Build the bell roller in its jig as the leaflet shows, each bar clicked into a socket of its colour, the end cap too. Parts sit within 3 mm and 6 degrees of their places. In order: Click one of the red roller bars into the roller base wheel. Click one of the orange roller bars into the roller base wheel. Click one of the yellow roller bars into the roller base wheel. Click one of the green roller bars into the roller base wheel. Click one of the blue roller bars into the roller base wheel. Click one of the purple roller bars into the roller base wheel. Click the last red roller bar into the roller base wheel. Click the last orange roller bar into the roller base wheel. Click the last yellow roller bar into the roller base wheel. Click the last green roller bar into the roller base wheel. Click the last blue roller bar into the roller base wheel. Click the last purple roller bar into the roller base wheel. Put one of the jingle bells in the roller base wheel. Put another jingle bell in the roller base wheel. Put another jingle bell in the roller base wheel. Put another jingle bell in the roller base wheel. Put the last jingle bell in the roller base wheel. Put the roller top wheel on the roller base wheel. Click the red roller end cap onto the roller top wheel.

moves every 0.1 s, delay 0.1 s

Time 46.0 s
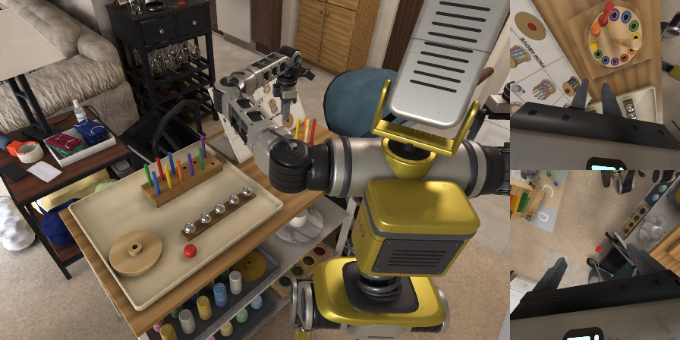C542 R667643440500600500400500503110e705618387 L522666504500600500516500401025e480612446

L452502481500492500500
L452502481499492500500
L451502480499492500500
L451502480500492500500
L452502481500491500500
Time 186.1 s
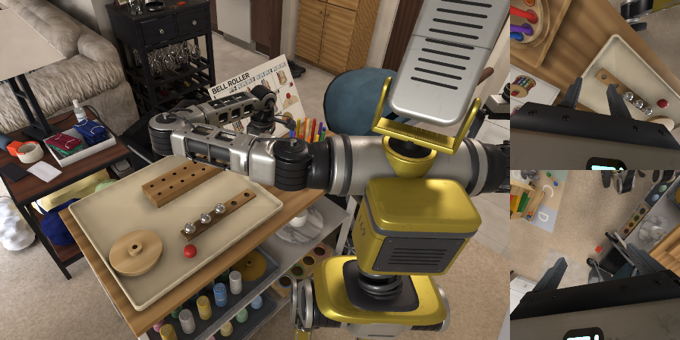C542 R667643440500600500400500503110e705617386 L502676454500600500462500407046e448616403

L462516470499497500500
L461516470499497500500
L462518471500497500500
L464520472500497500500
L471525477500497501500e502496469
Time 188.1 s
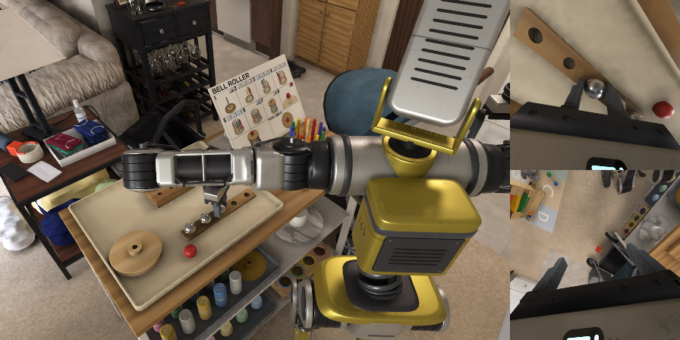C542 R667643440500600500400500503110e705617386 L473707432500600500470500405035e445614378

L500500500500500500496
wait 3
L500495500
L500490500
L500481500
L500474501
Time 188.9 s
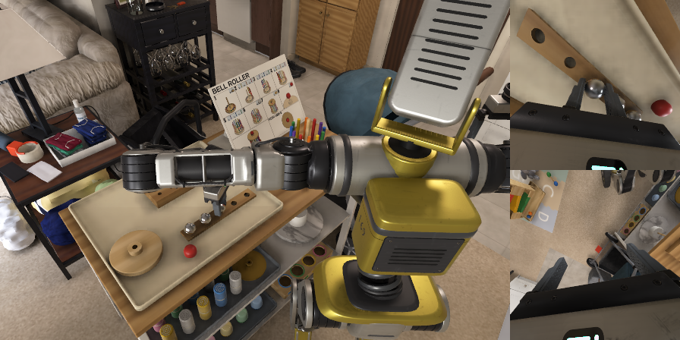C542 R667643440500600500400500503110e705617386 L473704432500600500470500405035e445613375

L504470504
L510469510500499500500
L517472517500498500500
L524477523499497500500
L530481530499496500500
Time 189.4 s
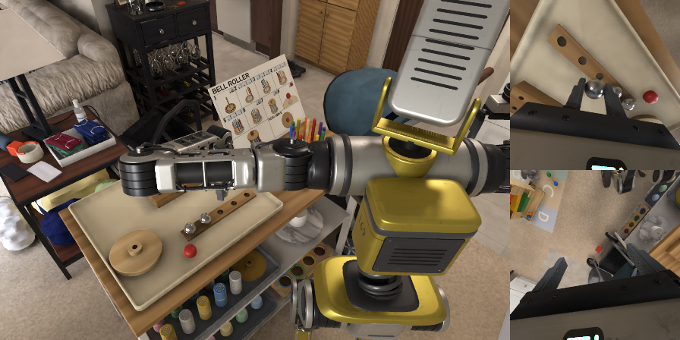C542 R667643440500600500400500504110e705617386 L479689437500600500472500404035e445613379

L533483534500496500500
L535483535500496500500
L535482534500495500500e508503552
L535481534501495500500e512498550
L534481534501496500500
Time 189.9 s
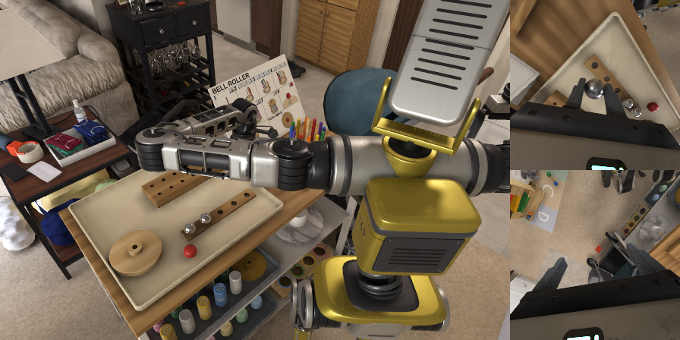C542 R667643440500600500400500504110e705617386 L497679455500600500480500402035e448616406

L534482534500496500500
L535483535500496500500
L535483535501496500500
L535483534501496499500
L535486534500496499500
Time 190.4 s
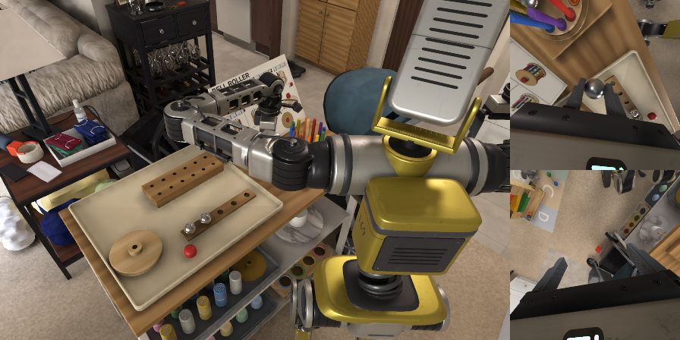C542 R667643440500600500400500503110e705617386 L516669474500600500488500401035e462615430

L535489533500496500500e533493534
L533493532501497500500e533493530
L530495530501498500500
L526499526500498500500
L523504523
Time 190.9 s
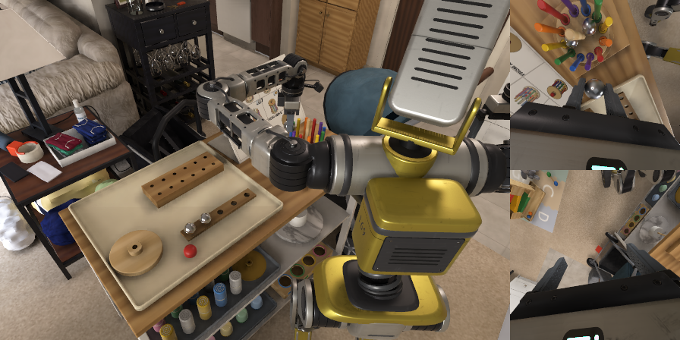C542 R667643440500600500400500503110e705617386 L533665491500600499494499400035e480612446

L519511518501499500500
L513516513501499500500
L507522508
L503526503
L500526501
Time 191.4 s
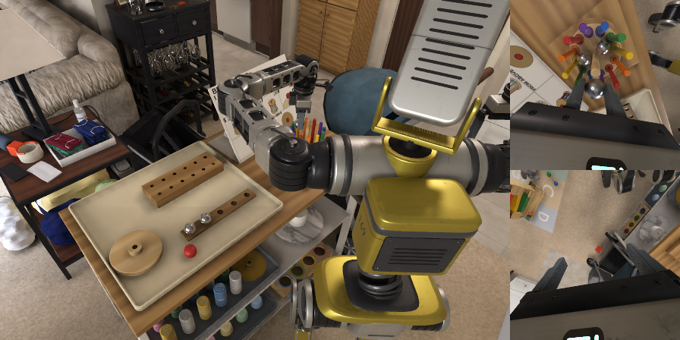C542 R667643440500600500400500503110e705617386 L541673498500600500495500400035e487617450

L499523500
L500518500
L500514500
L500509501
L499506500
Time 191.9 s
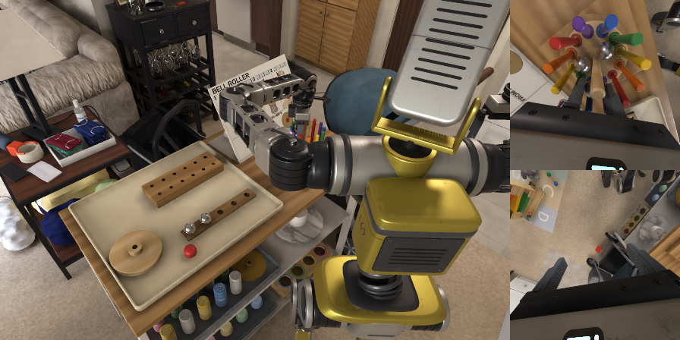C542 R667643440500600500400500503110e705617386 L541683499500600500495500400035e488621450

L500503500
L500501500
hold
hold
L500500500500500500514
L500500500500500500508
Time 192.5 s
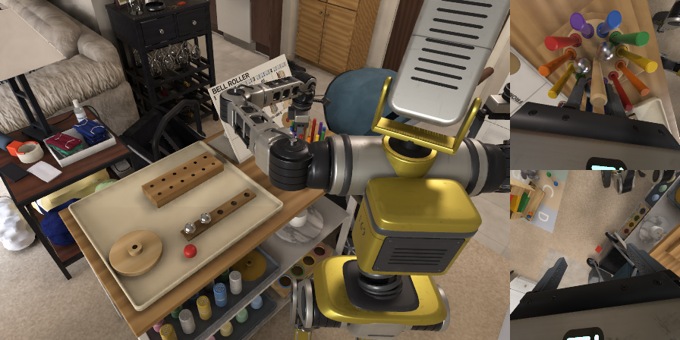C542 R667643440500600500400500504110e705617386 L541684499500600500495500400035e488621450

hold
hold
hold
hold
L500495500
L500489500
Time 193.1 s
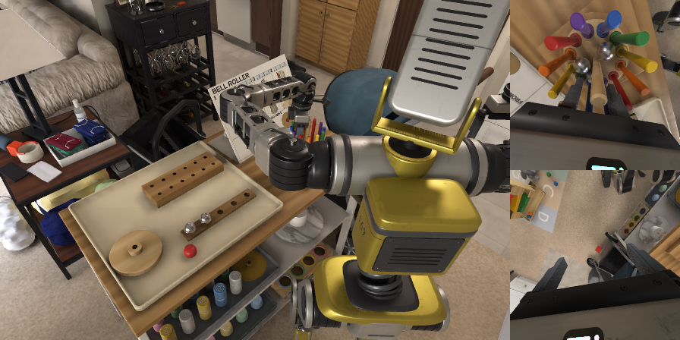C542 R667643440500600500400500503110e705617386 L541684499500600500495500400043e488621450

L500481500
L500475500
L500471500
L498472498500499500500
L493478493
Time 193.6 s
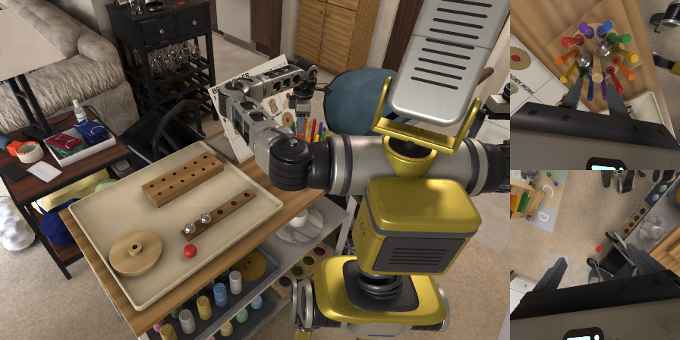C542 R667643440500600500400500503110e705617386 L540671498500600500496500400043e487615450

L486484487500498500500
L478491479500496500500
L471497472499495500503
L465503467499496500500
L463507464500496500500
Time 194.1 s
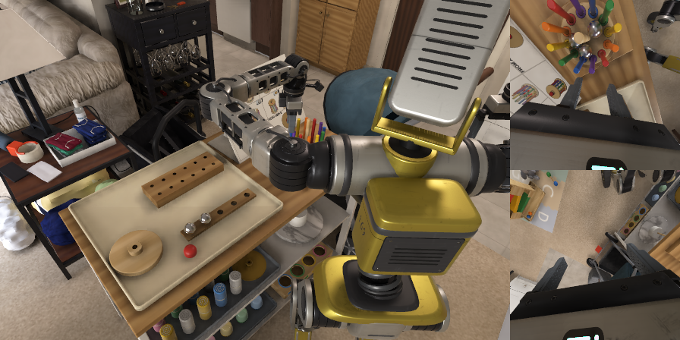C542 R667643440500600500400500503110e705617386 L528666486500600500502500400046e472614440

L463510463500496500500
L463511463499496500500
L463513464499497500500
L463514464499497500500
L463514464499497500500
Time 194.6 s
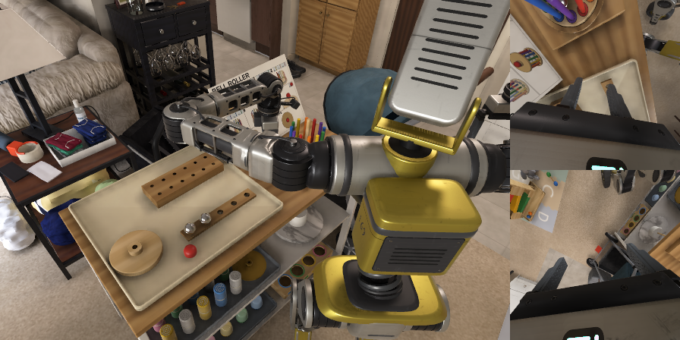C542 R667643440500600500400500503110e705617386 L507673466500600500509500400046e454616418

L464513464500497500500
L464512464500497500500
L464512464499497500500
L463512464499497501500
L463512464500497501500
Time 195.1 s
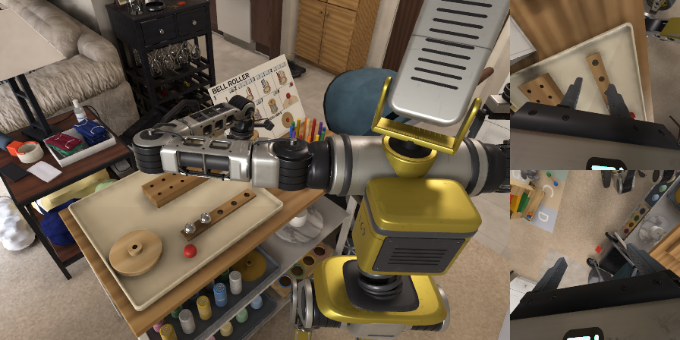C542 R667643440500600500400500504110e705617386 L488679447500600500515500401046e445615389

L464513464500497500500e499495444
L464514464500497500500e505495447
L465515466500497500500e508494452
L468517467499498500500e509493459
L474522473499498500500
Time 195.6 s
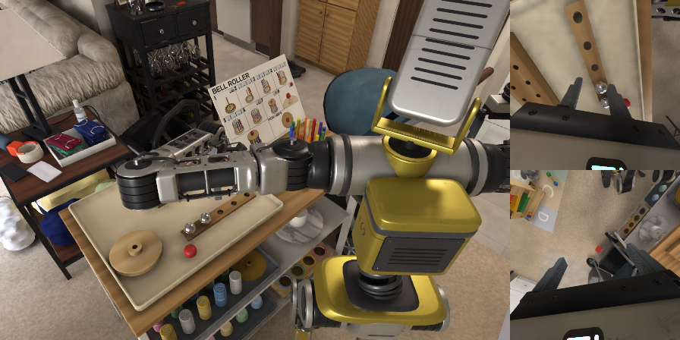C542 R667643440500600500400500504110e705616386 L469687428500600500520500402046e448612362

L480527481
L488530489500499500500
L494530495
L498527498
L500522500
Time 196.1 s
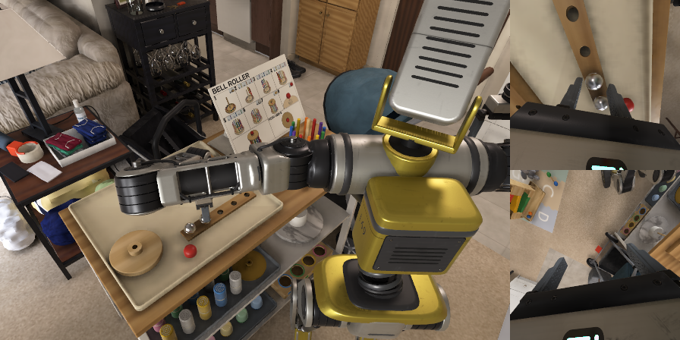C542 R667643440500600500400500503110e705616386 L463703422500600500521500402046e448611362

L500515500
L500509500
hold
hold
L500500500
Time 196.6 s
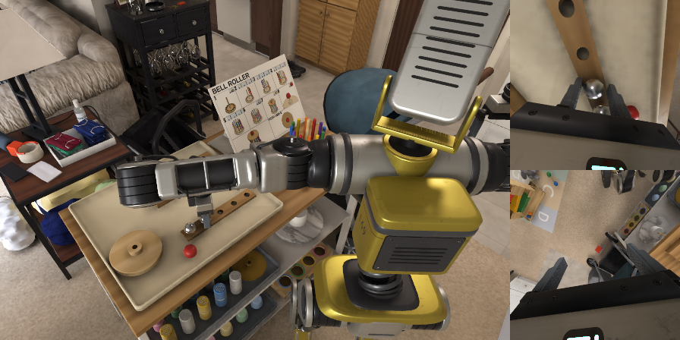C542 R667643440500600500400500503110e705616386 L463707422500600500521500402046e447611365

L500500500500500500496e501503498
Re500504502
L500500500500500500496
hold
L500501500500500500496
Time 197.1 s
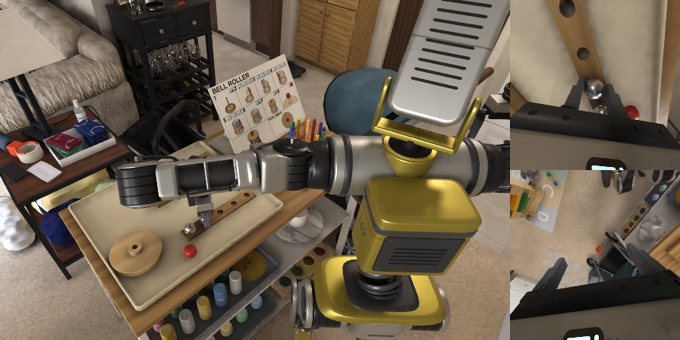C542 R667643440500600500400500504110e705617386 L463707422500600500521500402038e447611365

hold
L500500500500500500496
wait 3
L500496500
L500490500
L501482500e503499487
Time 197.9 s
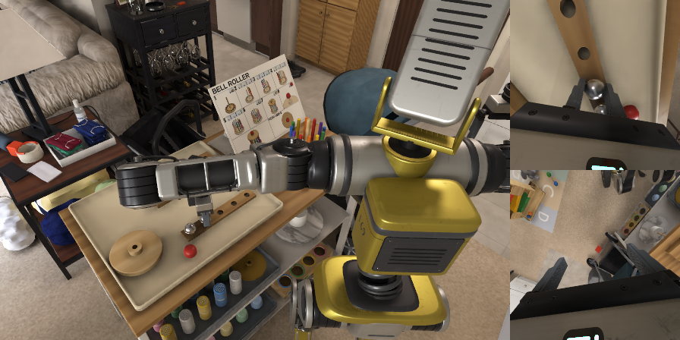C542 R667643440500600500400500503110e705617386 L463706422500600500521500402035e447611364

Re500500500 L501475500e504500485
L504470503e504499488
L509468508499499500500e502502495
Re500500500 L516472515499498500500e497503508
L523478521500498500500e494505520
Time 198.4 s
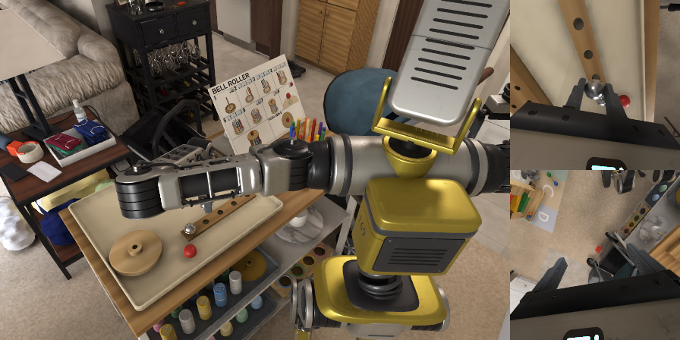C542 R667643440500600500400500503110e705618387 L467690425500600500523500403035e449611360

L530481527500498500500e491505533
L535484530500497500500e491508542
L536484533500497500500
L536484533500497500500
L536484532500497500500
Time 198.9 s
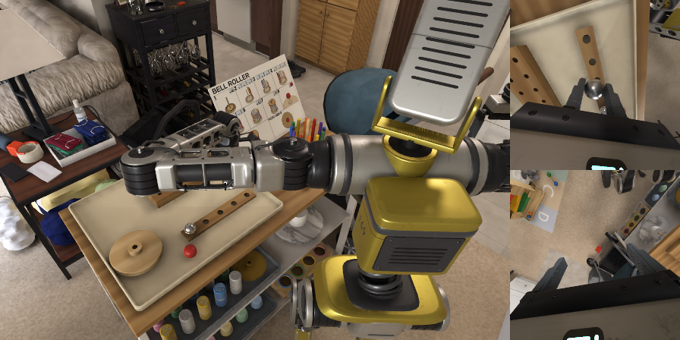C542 R667643440500600500400500503110e705617386 L485681442500600500528500404035e445614383

L537484531500497500500
L536484532500497500500
L536484532500497500500
L536484532501497499500
L536484533501497499500
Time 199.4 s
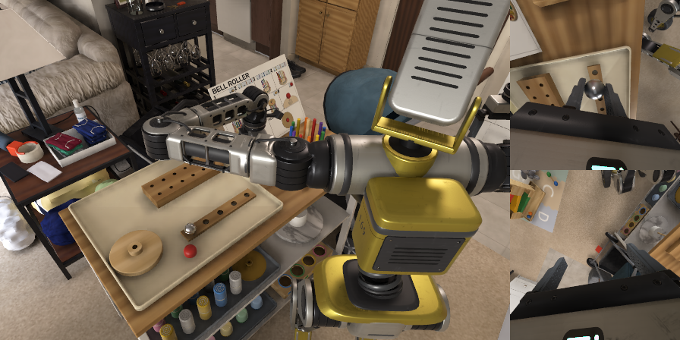C542 R667643440500600500400500503110e705617386 L504672459500600500533500406035e450615411

L536484532500497500500
L536483532500497500500
L536483531501497500500
L536484531501497500500
L536485532500497500500
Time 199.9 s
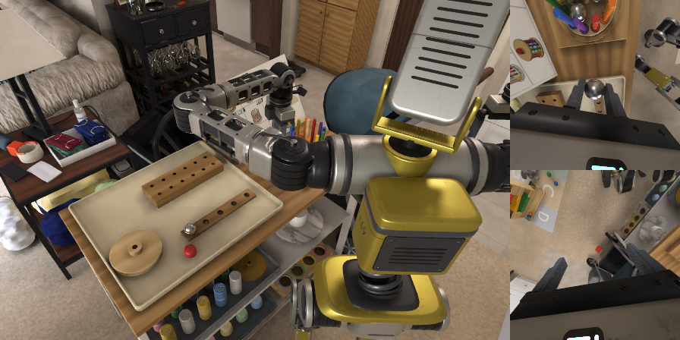C542 R667643440500600500400500503110e705617386 L524663476500600500539500408035e465612435

L536486533500497500500e537490532
Re500499500 L535488532501497500500
L534490531501497500500
L532494529501497499500
L529498527
